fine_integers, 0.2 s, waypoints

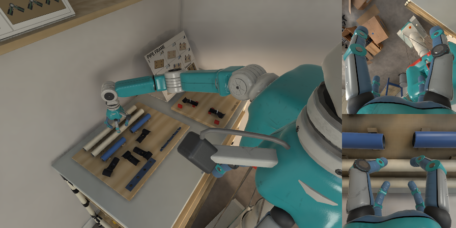R 313 -724 865, 0 0 -100, 89 -46 0, 58, tips 0 -36 123, 35 0 123, 0 36 123, -36 0 123. L 418 -17 1392, 0 0 -100, 0 -100 0, 126, tips 0 73 123, 73 0 123, 0 -73 123, -73 0 123. Base. Camera 546 -26 1616, -45 -55 -70, -78 63 0
31318,-72358,86452,-26828,-16254,-1,5829,0,-3599,12300,3535,0,12332,0,3570,12339,-3585,0,12309,41752,-1669,139239,-31402,4,58,12610,0,7271,12312,7281,0,12308,0,-7279,12309,-7280,0,12308,0,0,0

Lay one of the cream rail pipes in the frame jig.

31315,-72445,83774,-26908,-16143,23,5917,0,-3595,12304,3570,0,12338,0,3604,12344,-3612,0,12349,41776,-1684,139232,-31400,4,78,12610,0,7273,12311,7281,0,12307,0,-7280,12308,-7280,0,12308,0,-2,-1
